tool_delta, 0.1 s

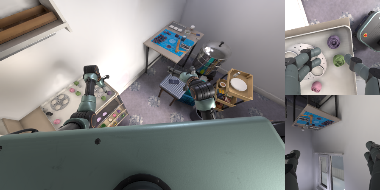R 237 459 403, -7 42 90, -100 0 -7, 126, tips 0 -75 146, 12 74 147, -12 74 147. L -323 710 400, 0 100 0, 56 0 -83, 45, tips 0 32 145, 12 -31 146, -12 -31 146. Base. Camera 1658, 0 90 44, 100 0 0

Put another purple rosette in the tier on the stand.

R500501500 L501500504500500500503t500503500i500497500m500497500 B500500500
